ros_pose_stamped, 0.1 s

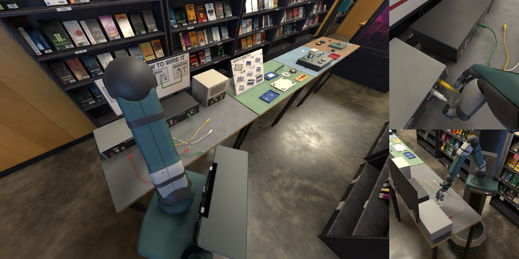R 363 -289 77, 65 18 -74, -42 -73 -54, 14, tips 17 26 106, 17 68 108, 6 43 74. Base. Head -75 52. Camera -40 100 750, 17 -60 -78, -96 -27 0
pose: {position: {x: 0.3626, y: -0.2887, z: 0.0765}, orientation: {x: -0.881, y: 0.308, z: -0.295, w: 0.204}}
gripper: {position: 0.0144}
thumb: {thumb_x: 0.0174, thumb_y: 0.0260, thumb_z: 0.1062}
index: {index_x: 0.0171, index_y: 0.0677, index_z: 0.1077}
middle: {middle_x: 0.0057, middle_y: 0.0431, middle_z: 0.0736}
base: {forward: 0.0000, left: 0.0000, turn_left: 0.000}
head: {pan: -1.302, tilt: 0.899}

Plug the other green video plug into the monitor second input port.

pose: {position: {x: 0.3688, y: -0.2795, z: 0.0844}, orientation: {x: -0.898, y: 0.267, z: -0.284, w: 0.206}}
gripper: {position: 0.0146}
thumb: {thumb_x: 0.0173, thumb_y: 0.0254, thumb_z: 0.1067}
index: {index_x: 0.0168, index_y: 0.0682, index_z: 0.1077}
middle: {middle_x: 0.0057, middle_y: 0.0432, middle_z: 0.0739}
head: {pan: -1.299, tilt: 0.899}
